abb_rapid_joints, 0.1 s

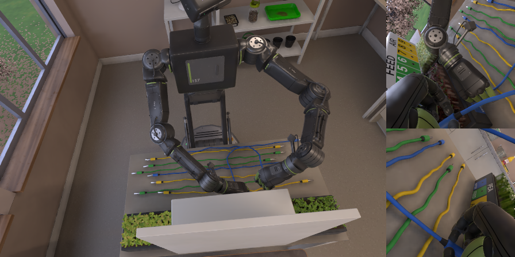R joints 55 4 -66 52 86 -47 -75, 558 95 15, 27 16 -95, -10 99 14, 1, tips 18 35 107, 19 57 108, 6 46 62, -10 43 56, -22 42 51. L joints 73 41 -66 75 103 -72 -71, 571 180 195, 23 -2 -97, 7 100 -1, 2, tips 19 -33 108, 19 -56 108, 6 -45 63, -10 -43 56, -22 -41 50. Torso joints 461. Base. Camera 830 -43 1035, -56 -4 -83, 7 99 -10
T_ROB_R: MoveAbsJ [54.6,4.0,-65.6,51.6,85.6,-47.3,-74.5], vmax, fine, tool0;
T_ROB_R: g_MoveTo 1.5;
T_ROB_R: Set_thumb [18.3,34.9,106.5];
T_ROB_R: Set_index [18.7,57.1,108.1];
T_ROB_R: Set_middle [6.2,45.6,62.0];
T_ROB_R: Set_ring [-10.3,43.0,55.9];
T_ROB_R: Set_little [-22.3,42.3,50.9];
T_ROB_L: MoveAbsJ [72.9,41.1,-66.1,74.8,103.3,-71.6,-71.1], vmax, fine, tool0;
T_ROB_L: g_MoveTo 2.3;
T_ROB_L: Set_thumb [19.0,-33.3,108.3];
T_ROB_L: Set_index [18.8,-56.1,108.4];
T_ROB_L: Set_middle [6.5,-45.2,62.9];
T_ROB_L: Set_ring [-10.1,-43.4,55.5];
T_ROB_L: Set_little [-21.8,-41.4,50.5];
Set_torso [460.7];
Set_base [0.0,0.0,0.0];

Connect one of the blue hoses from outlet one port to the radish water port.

T_ROB_R: MoveAbsJ [55.1,3.0,-65.0,49.4,86.1,-47.5,-76.1], vmax, fine, tool0;
T_ROB_R: g_MoveTo 0.0;
T_ROB_R: Set_thumb [20.9,57.8,91.6];
T_ROB_R: Set_index [23.7,35.1,90.2];
T_ROB_R: Set_middle [6.2,45.7,62.0];
T_ROB_R: Set_ring [-10.4,43.0,54.9];
T_ROB_R: Set_little [-21.9,42.3,51.0];
T_ROB_L: MoveAbsJ [73.4,40.2,-66.0,73.2,103.3,-72.0,-71.7], vmax, fine, tool0;
T_ROB_L: g_MoveTo 0.0;
T_ROB_L: Set_thumb [19.0,-58.3,87.3];
T_ROB_L: Set_index [23.2,-34.0,91.7];
T_ROB_L: Set_middle [6.5,-44.4,62.8];
T_ROB_L: Set_ring [-10.3,-43.7,55.3];
T_ROB_L: Set_little [-21.4,-41.4,50.5];
Set_base [0.1,0.0,0.0];
